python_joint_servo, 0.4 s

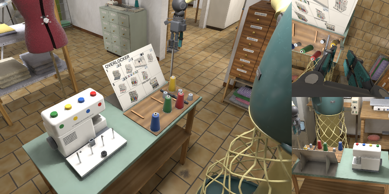R joints 157 51 1 121 -67 -51 55, 574 -452 317, 0 0 -100, -40 -92 0, 33. Torso joints 780. Camera 402 705 794, 24 -76 -61, -95 -30 0
arm.servo_j([2.748, 0.883, 0.009, 2.120, -1.173, -0.892, 0.963])
arm.gripper.move(0.033)
torso.move(0.780)

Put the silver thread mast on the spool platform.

arm.servo_j([2.698, 0.881, 0.012, 2.113, -1.197, -0.861, 0.967])
